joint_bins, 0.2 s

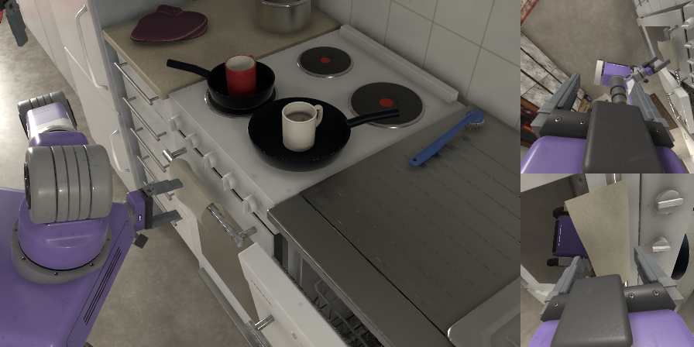R joints -33 112 -18 89 -99 79 100, 417 -152 731, 69 -69 -21, 15 -15 98, 94. L joints -13 18 -6 99 -20 67 15, 439 190 1152, 0 0 -100, 0 -100 0, 94. Torso joints 294. Camera -465 -574 1723, 71 16 -69, 20 -98 -2

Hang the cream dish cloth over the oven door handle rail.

127 128 129 128 129 129 128 255 128 128 128 128 128 128 128 255 128
